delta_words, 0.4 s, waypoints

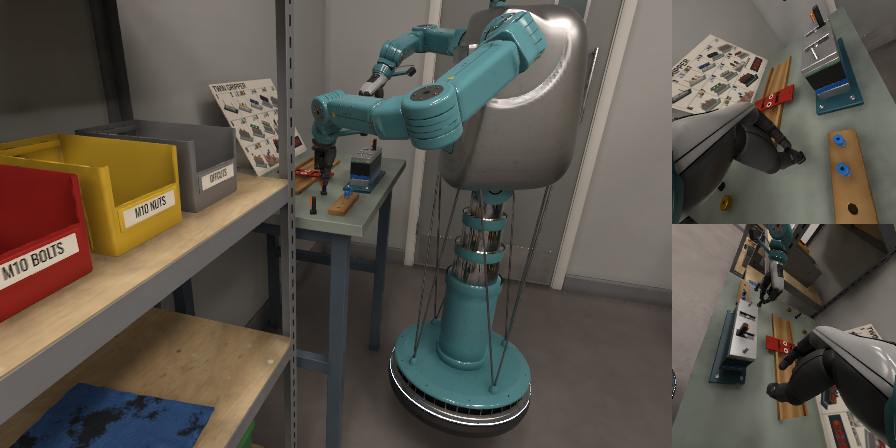R 114 189 1383, 0 100 -1, -75 0 -66, 15, tips 15 26 124, 15 68 125, 6 43 74. L -21 307 1069, 1 100 1, 29 0 -96, 0, tips 15 -37 124, 16 -59 125, 7 -44 66. Base. Camera 1210, 1 37 93, 100 -3 0

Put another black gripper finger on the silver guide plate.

R open 1t500501500i500500500m500500500 L right 2 up 46 away 4 cw 1t501491497i501508497m500499496
